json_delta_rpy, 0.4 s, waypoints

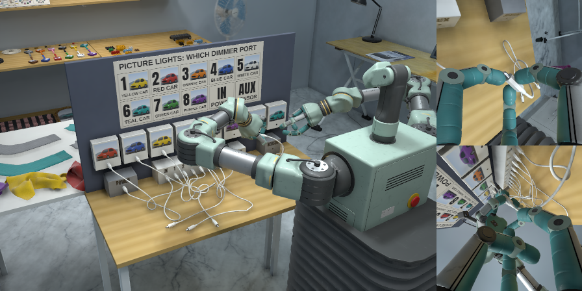R 508 -61 210, 43 78 -45, -89 27 -38, 31, tips 0 29 103, 18 10 147, -18 10 147. L 552 12 166, 21 -67 -71, 22 -68 70, 13, tips 0 16 132, 12 -7 132, -12 -7 132. Base. Camera -650 927 924, 76 -46 -47, -51 -86 0

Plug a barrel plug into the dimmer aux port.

{"right": {"position": {"x": 1.4, "y": 5.9, "z": -3.3}, "thumb": {"thumb_x": 0.0, "thumb_y": -0.1, "thumb_z": -0.3}, "index": {"index_x": 0.4, "index_y": -0.8, "index_z": 0.2}, "middle": {"middle_x": -0.3, "middle_y": -0.5, "middle_z": 0.3}}, "left": {"position": {"x": 0.0, "y": 0.1, "z": 0.1}, "grip": 0.07, "thumb": {"thumb_x": 0.0, "thumb_y": -3.0, "thumb_z": -1.7}, "index": {"index_x": -1.6, "index_y": 2.1, "index_z": -1.3}, "middle": {"middle_x": -0.3, "middle_y": 1.5, "middle_z": -0.3}}}
